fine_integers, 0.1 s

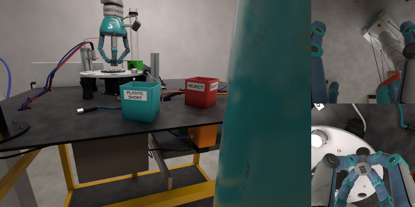R 506 -465 140, 9 0 -100, 67 74 6, 20, tips 0 -17 122, 16 0 122, 0 16 122, -17 0 122. L 419 -7 248, 0 0 -100, 0 -100 0, 126, tips 0 73 123, 73 0 123, 0 -73 123, -73 0 123. Camera 123 -81 148, 47 -83 -30, -87 -50 0
50616,-46530,13968,11115,28520,518,1964,0,-1657,12239,1630,0,12159,0,1647,12188,-1705,0,12170,41938,-747,24786,31411,15,-15,12610,0,7273,12311,7281,0,12307,0,-7280,12308,-7281,0,12308

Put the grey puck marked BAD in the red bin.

49512,-46652,15319,11366,28427,503,501,0,-652,11784,457,0,11582,0,280,11506,-566,0,11559,41918,-744,24796,31409,14,3,12610,0,7273,12311,7282,0,12307,0,-7280,12308,-7281,0,12307
